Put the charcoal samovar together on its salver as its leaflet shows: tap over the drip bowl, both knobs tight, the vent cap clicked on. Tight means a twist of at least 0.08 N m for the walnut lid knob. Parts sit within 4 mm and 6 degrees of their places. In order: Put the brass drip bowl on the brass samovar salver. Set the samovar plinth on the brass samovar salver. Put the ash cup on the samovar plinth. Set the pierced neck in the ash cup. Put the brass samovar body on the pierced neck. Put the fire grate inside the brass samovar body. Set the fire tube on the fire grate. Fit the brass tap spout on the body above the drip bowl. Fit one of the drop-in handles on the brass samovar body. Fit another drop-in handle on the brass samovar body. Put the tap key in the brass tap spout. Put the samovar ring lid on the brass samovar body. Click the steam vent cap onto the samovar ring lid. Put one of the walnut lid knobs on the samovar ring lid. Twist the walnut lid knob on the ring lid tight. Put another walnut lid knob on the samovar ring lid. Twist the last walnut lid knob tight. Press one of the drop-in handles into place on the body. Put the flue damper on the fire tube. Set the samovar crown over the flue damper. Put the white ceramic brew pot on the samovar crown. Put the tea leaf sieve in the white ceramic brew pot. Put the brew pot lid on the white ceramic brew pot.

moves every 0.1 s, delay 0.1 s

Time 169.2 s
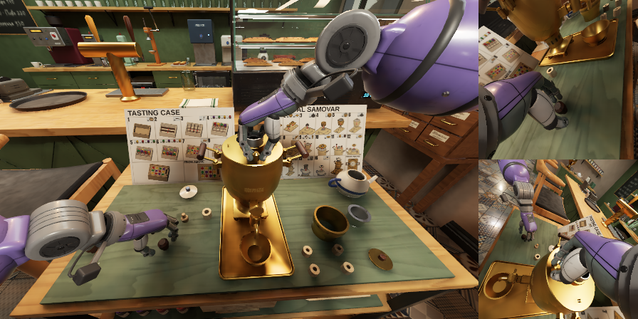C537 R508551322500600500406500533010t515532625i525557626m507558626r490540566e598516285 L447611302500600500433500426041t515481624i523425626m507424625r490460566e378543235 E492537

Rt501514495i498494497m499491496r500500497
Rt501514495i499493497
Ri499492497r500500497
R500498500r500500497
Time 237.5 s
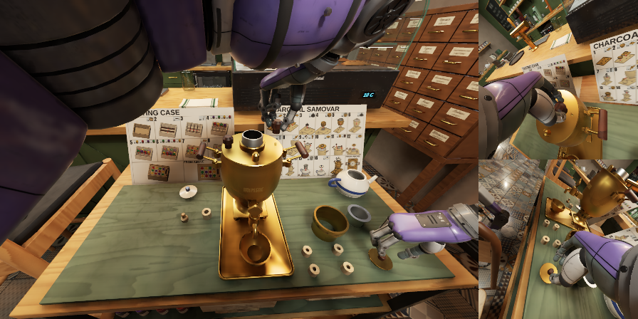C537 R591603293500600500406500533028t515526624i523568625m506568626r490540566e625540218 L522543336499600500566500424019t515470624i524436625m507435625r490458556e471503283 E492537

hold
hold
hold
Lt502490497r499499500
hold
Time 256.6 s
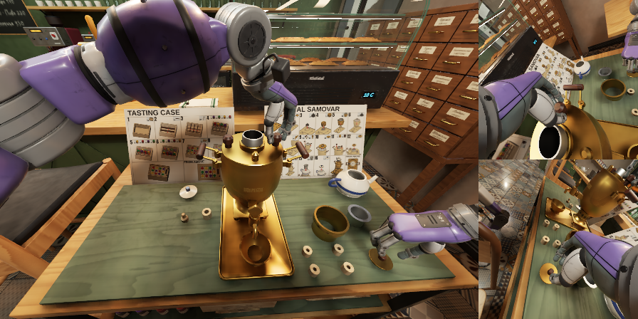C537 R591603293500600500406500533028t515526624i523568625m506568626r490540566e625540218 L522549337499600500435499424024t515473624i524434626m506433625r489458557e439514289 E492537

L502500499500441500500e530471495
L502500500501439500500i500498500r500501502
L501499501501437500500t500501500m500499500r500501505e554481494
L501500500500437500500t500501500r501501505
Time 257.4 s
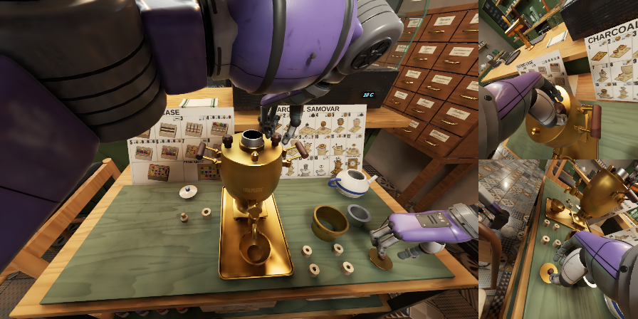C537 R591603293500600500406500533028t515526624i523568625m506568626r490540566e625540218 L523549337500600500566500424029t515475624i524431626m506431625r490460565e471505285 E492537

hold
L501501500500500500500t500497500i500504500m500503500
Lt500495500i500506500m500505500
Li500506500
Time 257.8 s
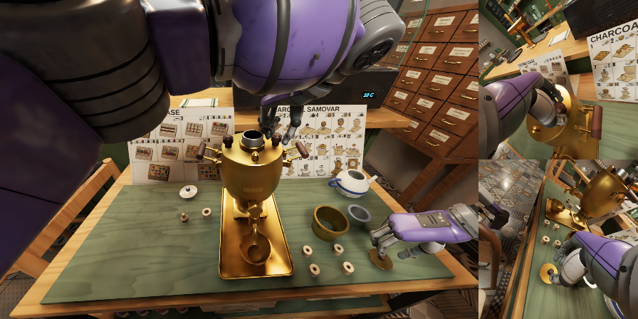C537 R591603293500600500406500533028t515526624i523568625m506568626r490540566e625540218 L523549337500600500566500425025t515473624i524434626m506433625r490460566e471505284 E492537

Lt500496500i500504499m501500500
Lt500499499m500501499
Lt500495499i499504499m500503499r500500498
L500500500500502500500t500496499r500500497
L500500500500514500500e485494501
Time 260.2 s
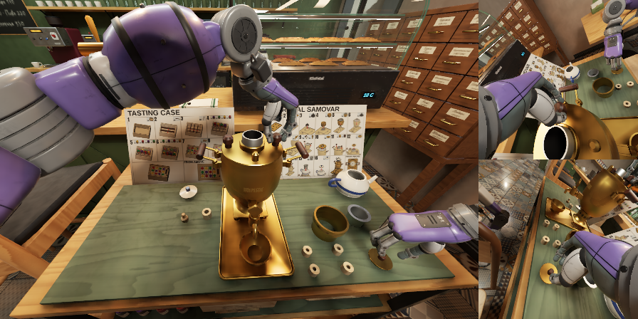C537 R591603293500600500406500533028t515526624i523568625m506568626r490540566e625540218 L522549337500600500411500454021t515471624i524436626m506435625r490458558e439520290 E492537

L500501500500460501500t500502500i500498500m500498500e498476494
L501500499500448500500t500502500i500498500m500497500
L501500499500444499500t500503500i500497500m500497500
L502500499500440500500t500502500e536471494
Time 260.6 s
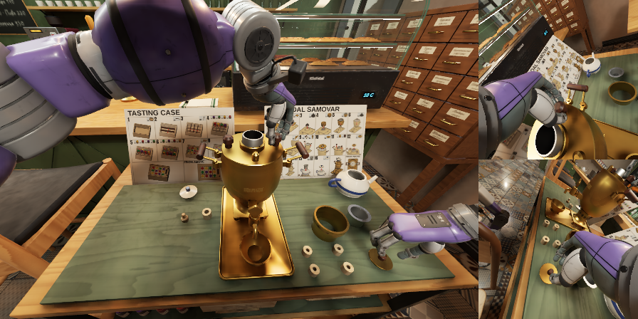C537 R591603293500600500406500533028t515526624i523568625m506568626r490540566e625540218 L522549337500600500450499414025t516473624i524433626m506432625r490458558e442510288 E492537

L502500500500438500500i500498500r500501503
L502499500501437500500r500501505
L501500500501436501500r500501506e564495492
L501500500500448501500r500501505
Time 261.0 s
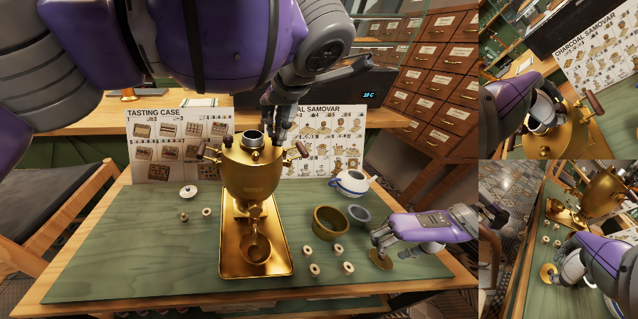C537 R591603293500600500406500533028t515526624i523568625m506568626r490540566e625540218 L522549337501600500534500406029t516475624i524431626m506431625r490459562e463503286 E492537

L502500499500470501500
hold
Lr500500501
Lt499501500
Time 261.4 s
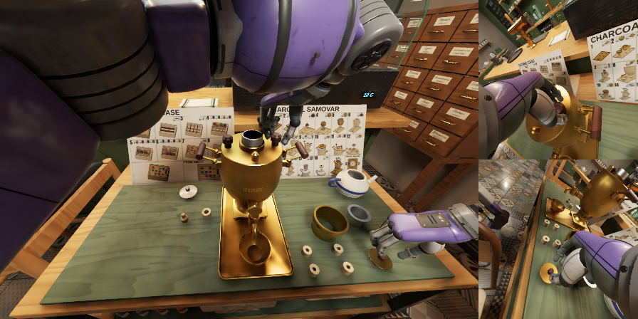C537 R591603293500600500406500533028t515526624i523568625m506568626r490540566e625540218 L523549337500600500566500425029t516475624i524431626m506431625r490460565e472504284 E492537

Lt499495500i500506500m500505500
hold
Lt500495500i500506500m500505500
Lt500499499i499502499m500501499
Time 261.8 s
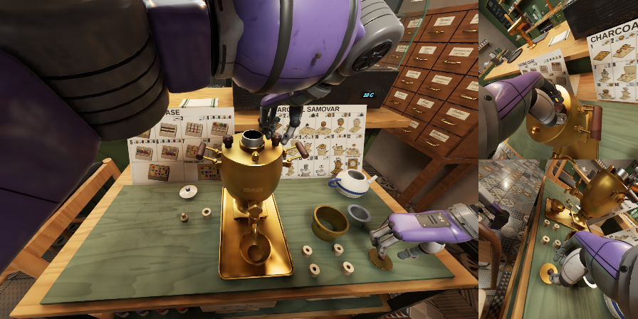C537 R591603293500600500406500533028t515526624i523568625m506568626r490540566e625540218 L523549337500600500566500425021t515471625i524436626m506434626r490460566e472504284 E492537

Lt501495499i499503499m500502499r500500498
L500500499t501493498m500503498r500500497
L500500499500507500500i499504499
L499499500500520500500m500504499r500500497
L499500500500535500500i499505499r500500497e462495505
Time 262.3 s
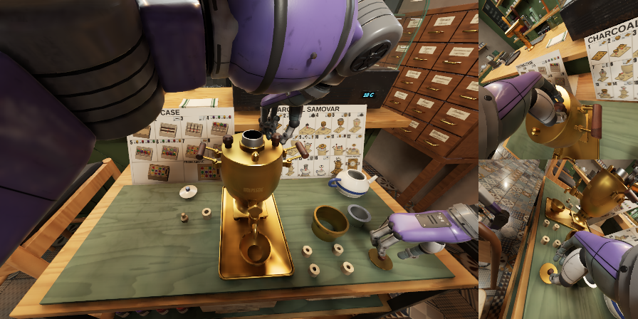C537 R591603293500600500406500533028t515526624i523568625m506568626r490540566e625540218 L523549337500600500556500417020t515470624i524436626m506435625r490460563e468503285 E492537

L499500500499549500500t500494499
L498500500499558500500i500504499r500500497e443505505
L498500500499561499500
L498500500500561499500
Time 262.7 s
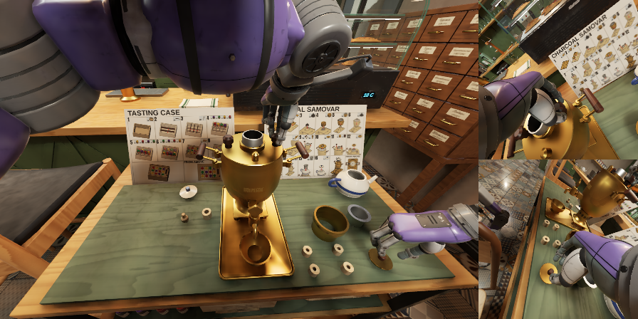C537 R591603293500600500406500533028t515526624i523568625m506568626r490540566e625540218 L522549337499600500483499401020t516471624i524437626m506435625r490460559e447505287 E492537

L498500500500558499500t499493498r500499499
L499500501500554499500e481527505
L499500502499547499500
L499499502500536499500r500499499
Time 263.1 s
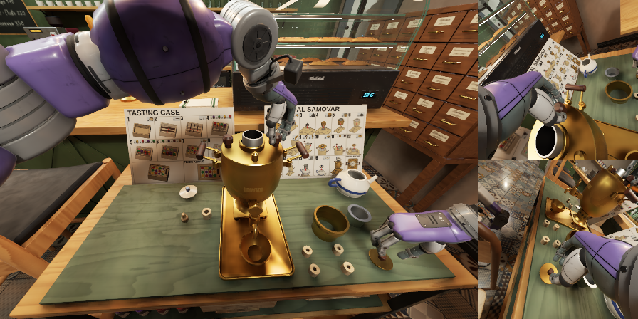C537 R591603293500600500406500533028t515526624i523568625m506568626r490540566e625540218 L522549337499600500420500440020t515471624i524437626m506435625r490459558e438516289 E492537

L499500501500521499500
hold
hold
Lt498494498
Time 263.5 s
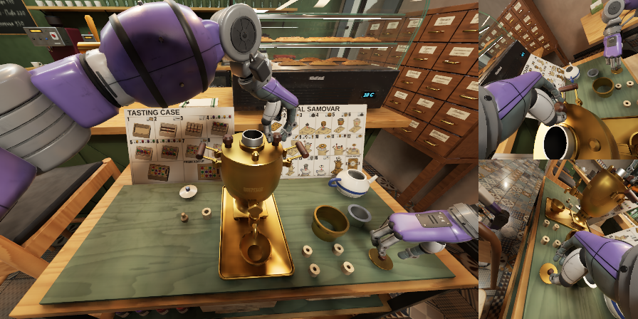C537 R591603293500600500406500533028t515526624i523568625m506568626r490540566e625540218 L522549337500600500410500456020t515470624i524436626m506435625r490458557e438519290 E492537

L500500501499498500500t499497499i500502499m500501499
L500500501500492500500t500501500i500499500m500499500
L500500500500475501500
L500500500500457501500t500502500i500498500m500498500e499473493
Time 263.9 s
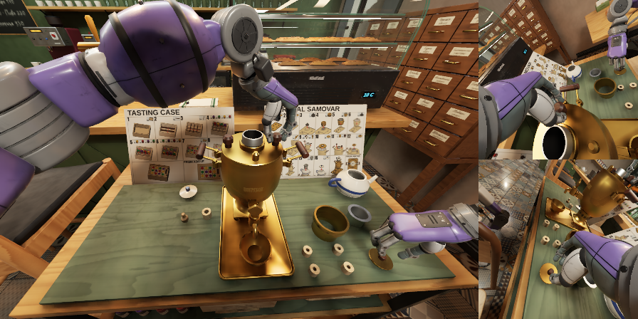C537 R591603293500600500406500533028t515526624i523568625m506568626r490540566e625540218 L522549337500600500418500443022t515472624i524435626m506434625r490458557e438517289 E492537

L501500499500446500500t500502500i500498500m500498500
L501500499500442500500t500504500i500497500m500497500
L502500500500439500500t500502500i500497500e539472494
L502499501501437500500i500497500r500500501e551483496
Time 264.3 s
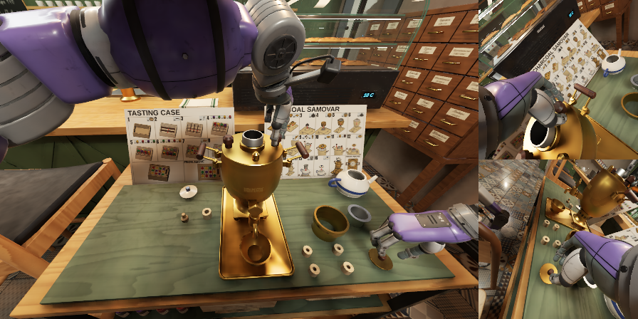C537 R591603293500600500406500533028t515526624i523568625m506568626r490540566e625540218 L522549337500600499484499401028t515475624i524432626m506431625r490458557e447505287 E492537

L501499500501437501500t500501500r500501504
L501501500500438501500i499500500r500501505
L502500499500452501500r500501506
L502501498500477501500r500501505
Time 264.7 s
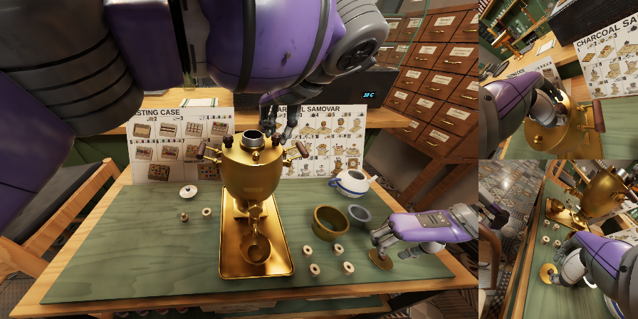C537 R591603293500600500406500533028t515526624i523568625m506568626r490540566e625540218 L522549337500600500561500421030t515476624i524431626m506431625r490459562e469504285 E492537

hold
L499500499500499500500
hold
hold
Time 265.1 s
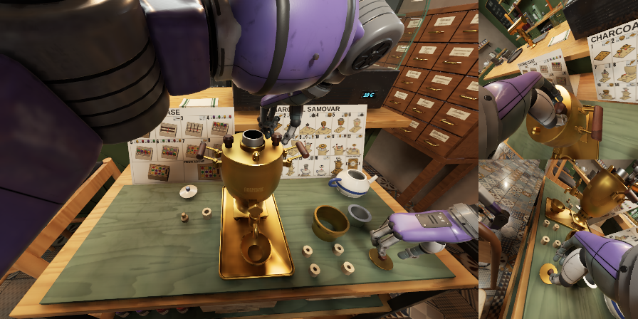C537 R591603293500600500406500533028t515526624i523568625m506568626r490540566e625540218 L523549337500600500566500425030t515476624i524431626m506431625r490460566e471505285 E492537

Li500501500
Lt500496500i500506500m500505500
hold
Lt500496500i500506500m500505500
Lt500496501i500501500m500500499
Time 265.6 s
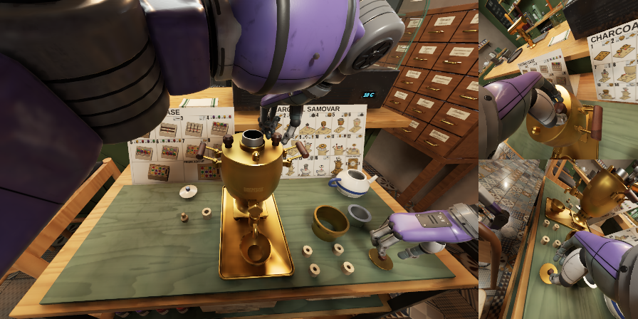C537 R591603293500600500406500533028t515526624i523568625m506568626r490540566e625540218 L523549337500600500566500425023t515472624i524435626m506434625r490460566e471505284 E492537

Lt500499500
Lt500497499i500504499m500503499
Lt501494498i499507498m500505499r500500497
hold
L500500500500509500500t501493498r500500497
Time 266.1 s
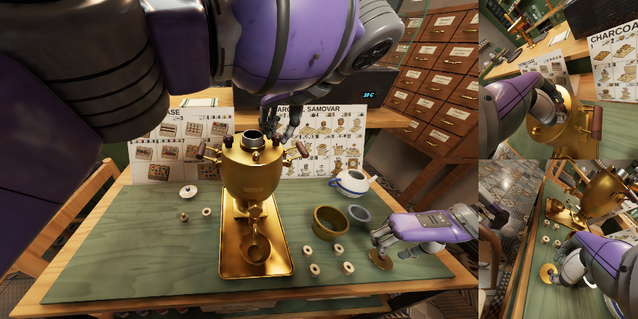C537 R591603293500600500406500533028t515526624i523568625m506568626r490540566e625540218 L523549337500600500566500425020t515471624i524437626m506436625r490460563e471505284 E492537

L500500500500523500500r500500497
L499500500499539500500
L499500500499552500500r500500497
L499501500500559500500e443510506
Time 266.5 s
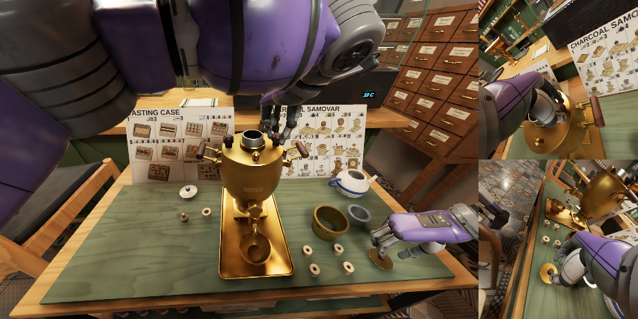C537 R591603293500600500406500533028t515526624i523568625m506568626r490540566e625540218 L522549337499600500523500403020t516472624i524437625m506436625r490460560e457505287 E492537

L498500500500562499500
L498500500499560499500t499493499m500502500r500499499e459522504
L498500501499559499500
L499500501500554499500
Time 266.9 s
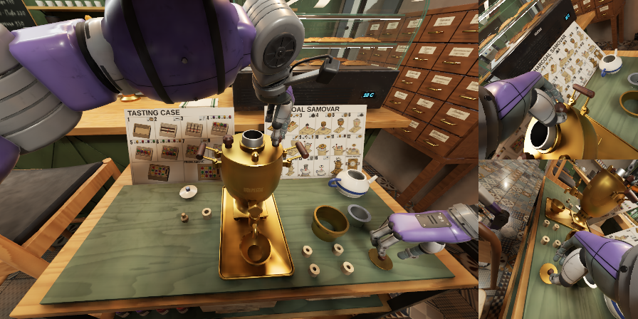C537 R591603293500600500406500533028t515526624i523568625m506568626r490540566e625540218 L522549337499600500441499419020t516472624i524437625m506436625r490459558e439513289 E492537

L499500502500545499500r500499499
L499500502500532499500
L499501501500516499500
hold
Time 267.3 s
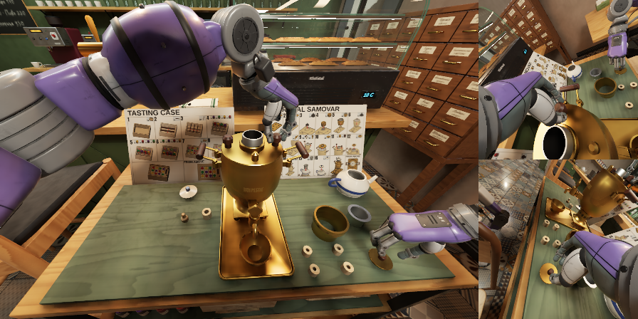C537 R591603293500600500406500533028t515526624i523568625m506568626r490540566e625540218 L522549337500600501410501456020t516471625i524437625m506436625r490458558e439521290 E492537

L499500500499500500500
hold
hold
L500501501500498500500t499496499i500503499m500502499
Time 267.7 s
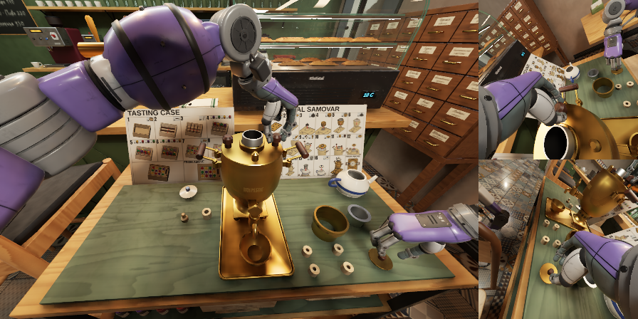C537 R591603293500600500406500533028t515526624i523568625m506568626r490540566e625540218 L522549337500600500410500456020t516471624i524437626m506436625r490458558e439521290 E492537

L500501501500493500500t500499500i500501500m500501500e497493498
L500501500500475501500t500501500i500499500m500499500
L500500500500457501500t500501500i500498500m500498500
L501500499500446500500t500502500i500498500m500497500
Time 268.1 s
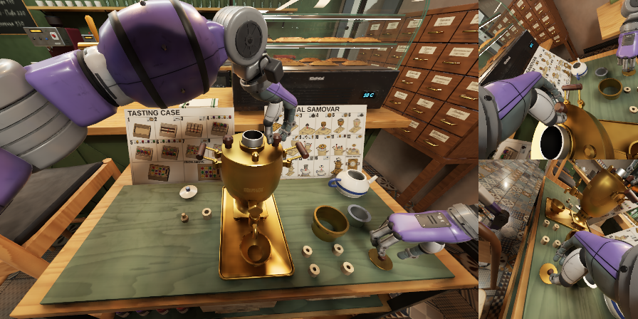C537 R591604293500600500406500533028t515526624i523568625m506568626r490540566e625540218 L522549337499600500429499430023t515473625i524435626m506435625r490458558e438516289 E492537

L501500499500441500500t500503500i500497500m500497500
L502500500501440500500i499496500m500496500e538473495
L502499500501439500500t500502500r500501503
L502499500501436500500r500501505
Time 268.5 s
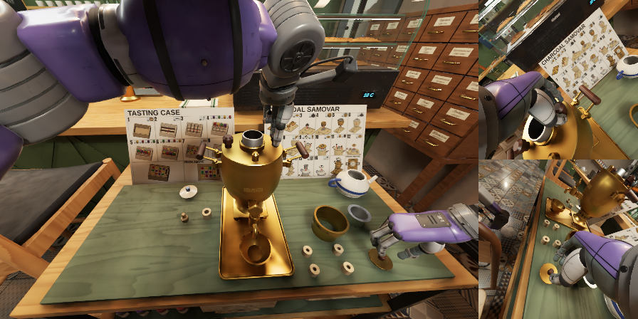C537 R591603293500600500406500533028t515526624i523568625m506568626r490540566e625540218 L522549337500600500505500400029t515475625i523431626m506431625r490458558e451505287 E492537

L501499500500436501500r500501506e567496492
L501500499500452501500r500501505
L501500499500476501500
L500501499r500500502
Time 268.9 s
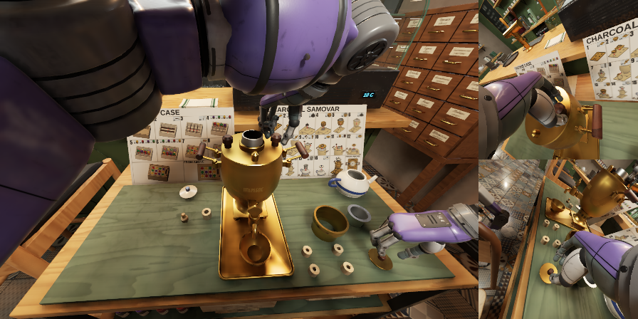C537 R591603293500600500406500533028t515526624i523568625m506568626r490540566e625540218 L522549337500600500565500424030t515476625i523430626m506430625r490460565e471505285 E492537

hold
L501500499500500500500t500498500i500502500m500501500
Lt500494500i500506500m500505500
hold
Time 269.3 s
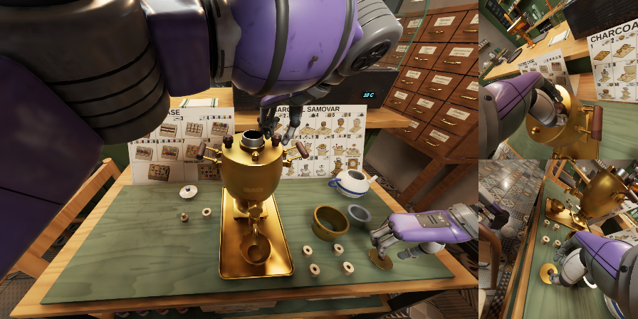C537 R591603293500600500406500533028t515526624i523568625m506568626r490540566e625540218 L523549337500600500566500425026t515474625i523433626m506432625r490460566e471505285 E492537

Lt500494500i500506500m500505500
Lt500498499i500502499m500501499
Lt500494498i500503499m500503499r500500498
Lt500493498i500503499r500500497
L500500500500509500500i500504499m500504499
L499500500500523500500r500500497
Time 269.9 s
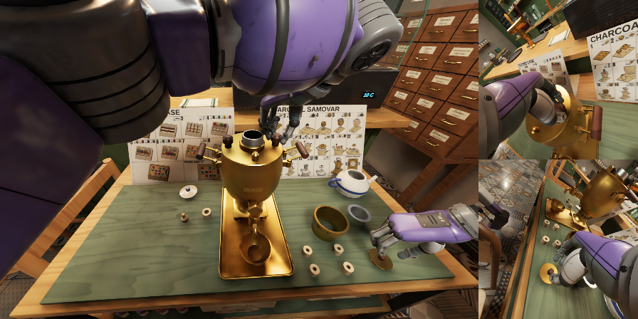C537 R591603293500600500406500533028t515526624i523568625m506568626r490540566e625540218 L523549337500600500565500424020t515470624i524436626m506434626r490460563e470505285 E492537

L499500500500539500500i499504499r500500497e459496506
L499500500499551500500
L499500500499560500500t500493498r500500497e442508505
L498500500499562499500
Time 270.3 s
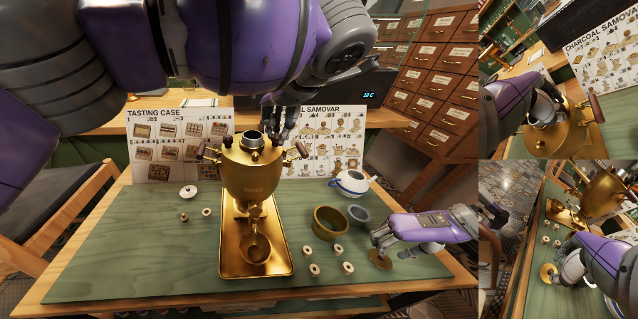C537 R591603293500600500406500533028t515526624i523568625m506568626r490540566e625540218 L522549337499600500511500401019t516470624i524437625m506435625r490460560e451506287 E492537

L498500500500560499500
L498500501500558499500r500499499e469527504
L499500502500553499500
L499500502500546499500
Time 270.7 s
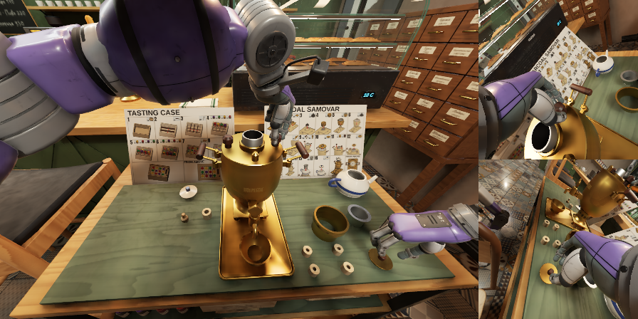C537 R591603293500600500406500533028t515526624i523568625m506568626r490540566e625540218 L522549337499600500433499425019t516470624i524437626m506435625r490459558e438516289 E492537

L499500502500533499500
L499500501500516499500
Lr499499499
hold
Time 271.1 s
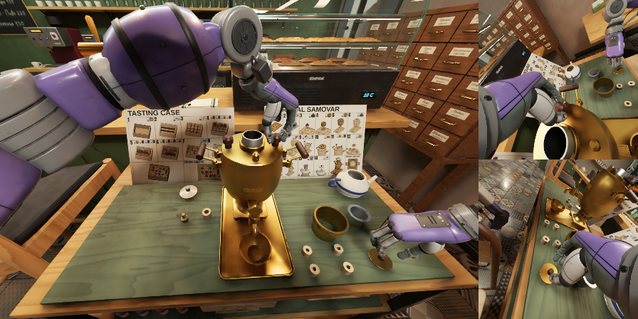C537 R591604293500600500406500533028t515526624i523568625m506568626r490540566e625540218 L522549337500600501410500456019t516470624i524436626m506435625r490458558e439521290 E492537

L500500501499500500500t499495499r500499500
Lr500500501
Lt498494499
L500500500500499500500t499496499i500502499m500502499
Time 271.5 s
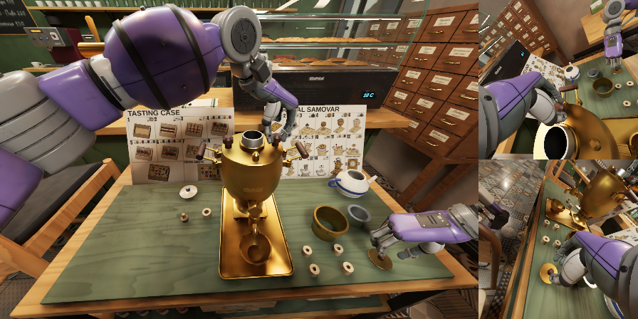C537 R591604293500600500406500533028t515526624i523568625m506568626r490540566e625540218 L522549337500600500410500456020t516471624i524436626m506435625r490458558e439521290 E492537

L500500500500497500500t500499500i500501500m500501500r500500499
L499500500500486501500t500501500i500499500m500499500
L500500500500467501500t500502500i500498500m500498500e496481495
L500500499500452500500t500502500i500497500m500497500
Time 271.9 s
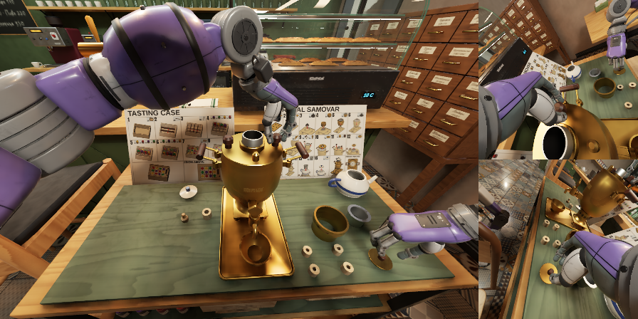C537 R591604293500600500406500533028t515526624i523568625m506568626r490540566e625540218 L522549337499600500417499444022t516472625i524435626m506434626r490458557e438517289 E492537

L501500499500445500500t500503500i500497500m500497500
L501500499500441500500i499497500e530470495
L502500500501440500500r500500501
L502500501501438500500t500501500r500501504e554481494
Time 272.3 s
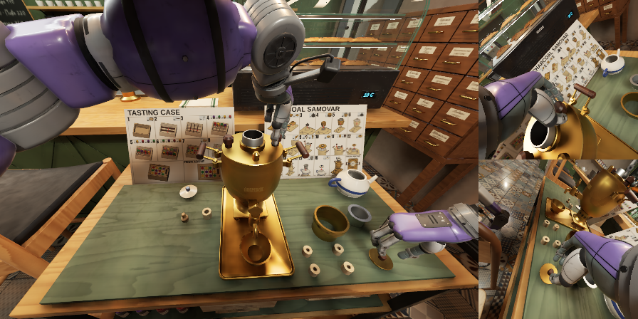C537 R591603293500600500406500533028t515526624i523568625m506568626r490540566e625540218 L522549337500600499482499402028t516474625i524431626m506431626r490458557e448506287 E492537

L502500500500436501500i500499500r500501505
L502499499500440501500t499501500r500501506
L502500498500461501500r500501505
L500501499500484501500
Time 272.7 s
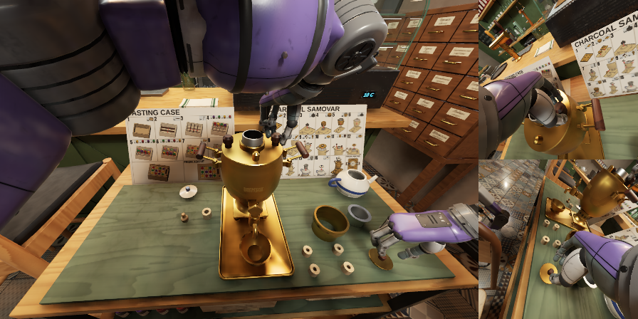C537 R591603293500600500406500533028t515526624i523568625m506568626r490540566e625540218 L522548337500600500561500421030t515475625i523430626m506431626r490459563e470505285 E492537

hold
Lr500500501
Lt500496500i500504500m500503500
Lt500494500i500506500m500506500
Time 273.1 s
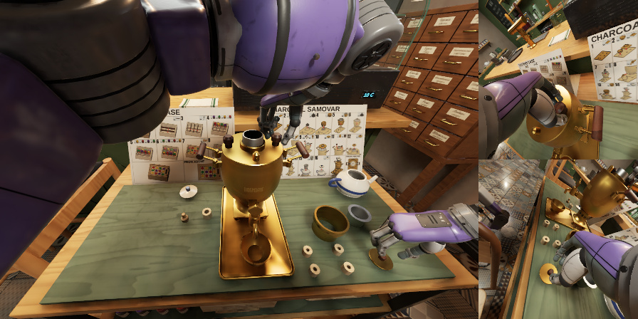C537 R591603293500600500406500533028t515526624i523568625m506568626r490540566e625540218 L522549337500600500566500425030t515475625i523430626m506431626r490460566e472505284 E492537

Li500506500
Lt500499499i500501499m500501499
Lt500496499i500502499m500502499r500500499
Lt501493498i500503499m500502498r500500497
L501500500500502500500m500503499
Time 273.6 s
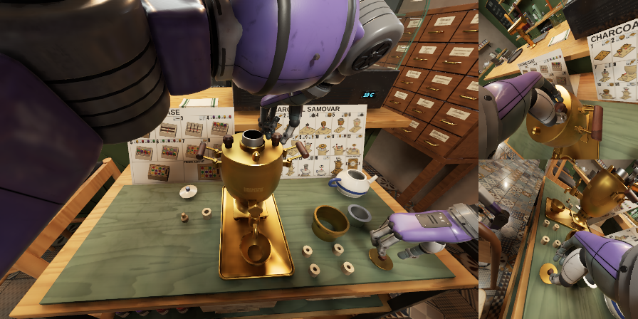C537 R591603293500600500406500533028t515526624i523568625m506568626r490540566e625540218 L522549337500600500566500425021t515471624i524434625m506434625r490459565e472505284 E492537

L500500500500514500500i499504499m500504499r500500497
L500500500500529499500t500495499r500500497e468493504
L499500500500545499500
L499500499499555500500i500504499m500503499r500499497
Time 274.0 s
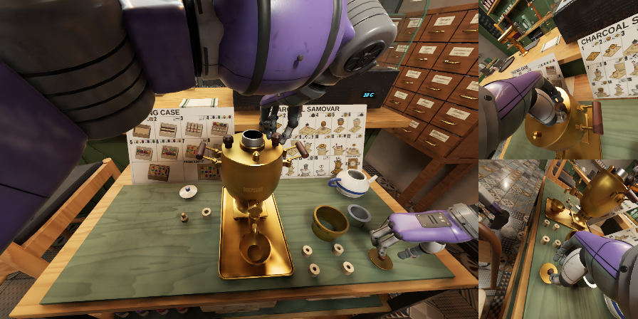C537 R591603293500600500406500533028t515526624i523568625m506568626r490540566e625540218 L523549337500600500543500410020t515470624i523435625m506435625r490459561e460503286 E492537

L499500499499561500500e443511505
L499500500499562499500
L499500500500559499500r500499498
L499500501500558499500
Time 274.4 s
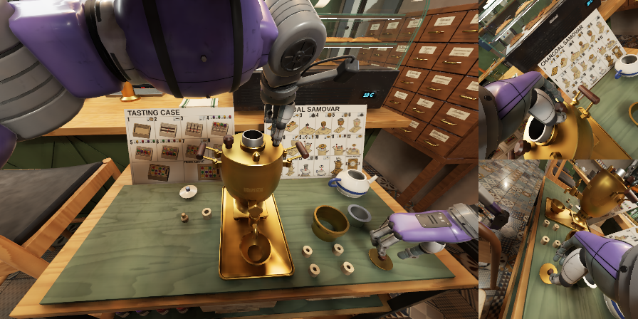C537 R591603293500600500406500533028t515526624i523568625m506568626r490540566e625540218 L522549337499600500461499408020t515470624i524435625m506435625r490458559e441510288 E492537

L499500501500551499500
L499500502499541499500
L500500501499525499500e504512503
hold
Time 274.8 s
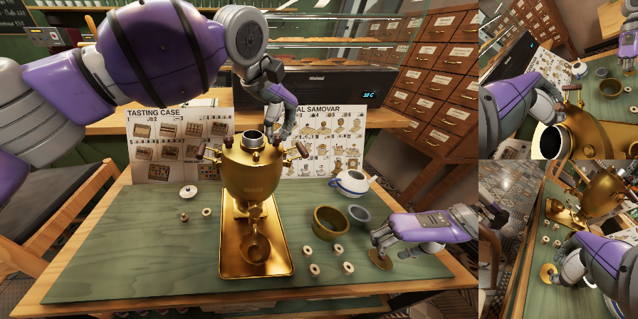C537 R591603293500600500406500533028t515526624i523568625m506568626r490540566e625540218 L522549337500600500412500452020t515470624i524435625m506435625r490458557e439520290 E492537

L500500500500502500500
hold
hold
L500500500500499500500m500502500
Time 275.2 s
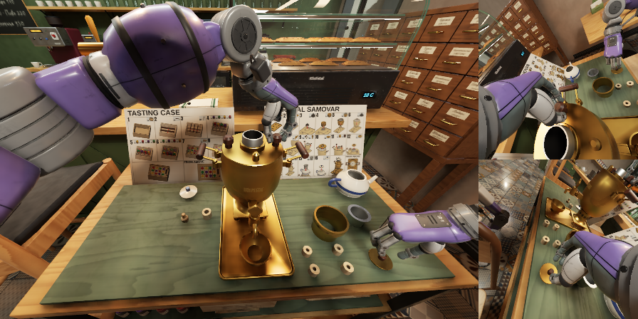C537 R591603293500600500406500533028t515526624i523568625m506568626r490540566e625540218 L522549337500600500410500456020t515470624i524435625m506436625r490458557e439520290 E492537

L500500499500496500500t500498500i500501500m500501500
L500500499500486500500t500501500i500499500m500499500
L500501499500474500500t500501500i500499500
L500501499500461500500t501502500i500498500m500498500e499476494
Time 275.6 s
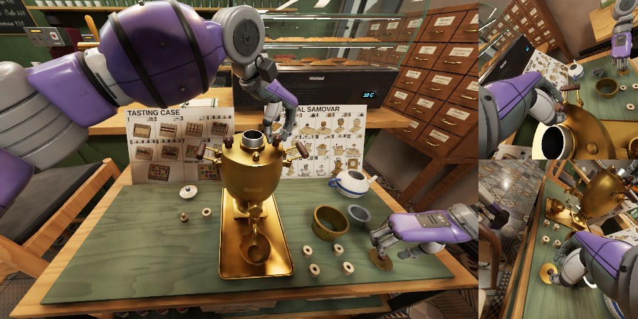C537 R591603293500600500406500533028t515526624i523568625m506568626r490540566e625540218 L522549337500600500421500439022t515472624i524434625m506434625r490458557e438517289 E492537

L501500500500451500500t500502500i500497500m500498500
L501499500500444500500t500503500i500497500m500497500
L502500500500440500500m500498500r500500501
L501500500500437501500t500502500r500501504e552478494
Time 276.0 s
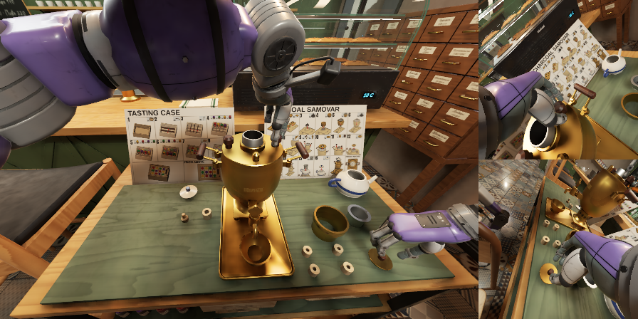C537 R591603293500600500406500533028t515526624i523568625m506568626r490540566e625540218 L522549337500600499484499401028t515474624i524431625m506431625r490458557e446507287 E492537

L502499500501437501500r500501505
L501499500501455501500r500501505
L501500499500479501500r500501505
hold
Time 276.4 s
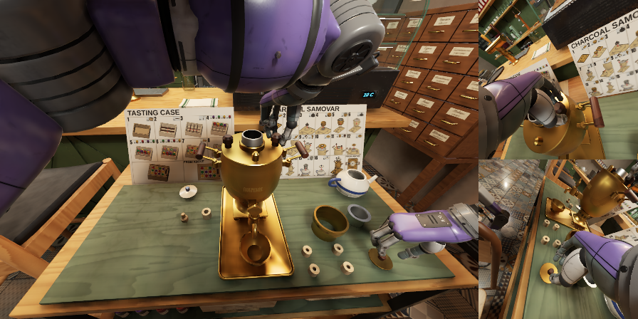C537 R591603293500600500406500533028t515526624i523568625m506568626r490540566e625540218 L522549337500600500545500411029t515475624i524431625m506431625r490459564e463503285 E492537

hold
Lt500499500i500501500m500502500
Lt500495500i500505500m500505500
Lm500505500
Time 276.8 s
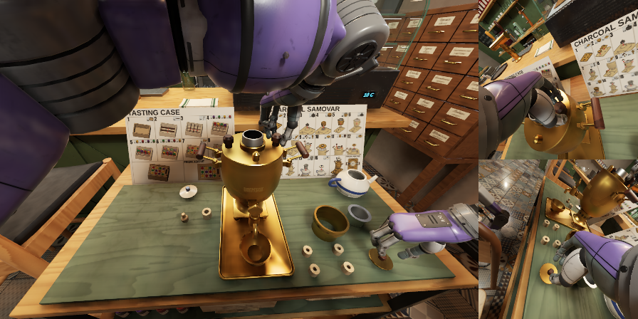C537 R591603293500600500406500533028t515526624i523568625m506568626r490540566e625540218 L522549337500600500546500411026t515474624i524432625m506433626r490460566e464503285 E492537

Lt500495500i500505500m500505500
Lt500499499i499501499m500501499
Lt500495498i499502499m500503498r500500499
Lt501490497i499504498m500505497r500500497
L500500500500509500500i499504499
L500499500500521500500r500500497
